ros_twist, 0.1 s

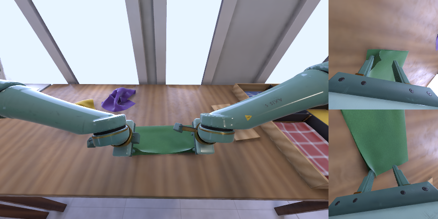R 478 -126 30, 38 0 -93, 93 0 38, 52. L 472 129 29, 38 0 -93, 93 0 38, 52. Base. Head 0 42. Camera 228 0 433, 74 0 -67, 0 -100 0

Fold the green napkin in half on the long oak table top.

right_twist: {linear: {x: 0.006, y: -0.007, z: 0.004}, angular: {x: -0.01, y: 0.51, z: 0.00}}
right_gripper: {position: 0.052}
left_twist: {linear: {x: 0.010, y: 0.015, z: 0.006}, angular: {x: -0.01, y: 0.54, z: 0.00}}
left_gripper: {position: 0.052}
cmd_vel: {linear: {x: 0.000, y: 0.000}, angular: {z: 0.00}}
head: {pan: 0.00, tilt: 0.00}
